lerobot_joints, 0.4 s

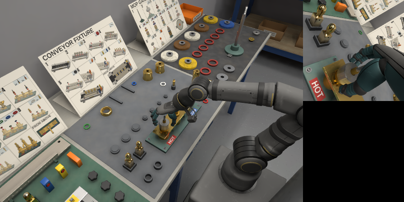R joints -25 -29 -15 131 2 41 -15, 368 74 92, 0 0 -100, 91 41 0, 50, tips 10 8 104, 20 71 105, 6 71 106. Torso joints 353. Base. Camera 85 541 779, 41 -56 -72, -81 -59 -1
{"j1.pos": -25.5, "j2.pos": -29.3, "j3.pos": -15.2, "j4.pos": 131.3, "j5.pos": 1.5, "j6.pos": 41.2, "j7.pos": -15.1, "grip.pos": 62, "thumb_x.pos": 9.9, "thumb_y.pos": 7.8, "thumb_z.pos": 104.5, "index_x.pos": 20.3, "index_y.pos": 70.6, "index_z.pos": 105.4, "middle_x.pos": 6.0, "middle_y.pos": 70.8, "middle_z.pos": 105.8, "t1.pos": 352.8, "forward.pos": 0.0, "left.pos": 0.0, "turn_left.pos": 0.0}

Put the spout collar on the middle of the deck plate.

{"j1.pos": -25.3, "j2.pos": -29.6, "j3.pos": -14.7, "j4.pos": 128.5, "j5.pos": 1.4, "j6.pos": 44.1, "j7.pos": -14.6, "grip.pos": 68, "thumb_x.pos": 12.2, "thumb_y.pos": 2.5, "thumb_z.pos": 104.4, "index_x.pos": 20.2, "index_y.pos": 75.8, "index_z.pos": 105.4, "middle_x.pos": 5.6, "middle_y.pos": 76.0, "middle_z.pos": 105.0, "t1.pos": 352.9, "forward.pos": 0.0, "left.pos": 0.0, "turn_left.pos": 0.0}
